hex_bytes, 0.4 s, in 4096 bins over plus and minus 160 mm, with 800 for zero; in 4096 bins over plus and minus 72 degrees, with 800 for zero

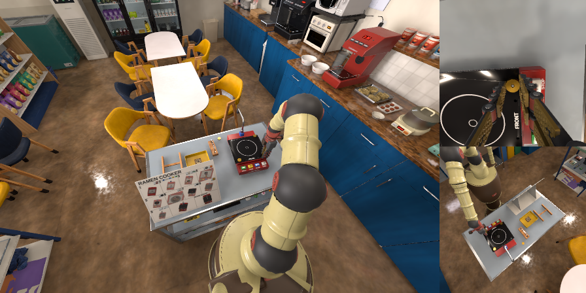R 314 913 619, 0 100 0, 21 0 -98, 25. Base. Head -19 53. Camera 1015, 0 80 60, 100 0 0

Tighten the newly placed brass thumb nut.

8028018038037FEDA7E30800800800800800
